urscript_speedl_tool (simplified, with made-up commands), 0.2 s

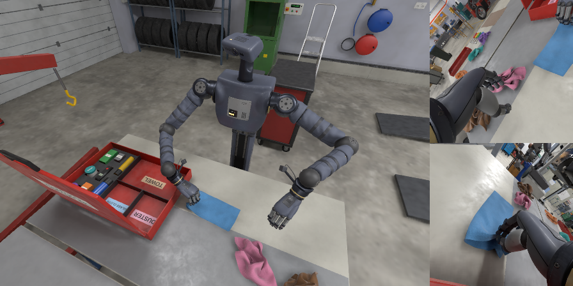R -104 941 592, 11 99 -9, 88 -14 -45, 0, tips 15 43 122, 22 56 125, 4 55 124, -13 53 122, -28 55 110. L 269 799 420, -1 100 -1, 79 1 61, 50, tips 15 -15 125, 21 -79 126, 4 -79 126, -13 -80 122, -28 -82 110. Base. Camera 982, 1 67 74, 100 -1 0

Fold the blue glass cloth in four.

right: speedl(in_tool([0.000, 0.009, -0.028, 0.00, 0.00, 0.00]), a=5)
right: rq_move(255)
right: set_thumb([0.000, 0.000, 0.000])
right: set_index([0.000, -0.006, -0.003])
right: set_middle([0.000, 0.000, 0.000])
right: set_ring([0.000, -0.005, 0.000])
right: set_little([0.000, 0.000, 0.000])
left: speedl(in_tool([0.000, 0.000, 0.000, 0.00, 0.00, 0.00]), a=5)
left: rq_move(122)
left: set_thumb([0.000, 0.000, 0.000])
left: set_index([0.000, 0.000, 0.000])
left: set_middle([0.000, 0.000, 0.000])
left: set_ring([0.000, 0.000, 0.000])
left: set_little([0.000, 0.000, 0.000])
set_base([0.000, 0.000, 0.00])
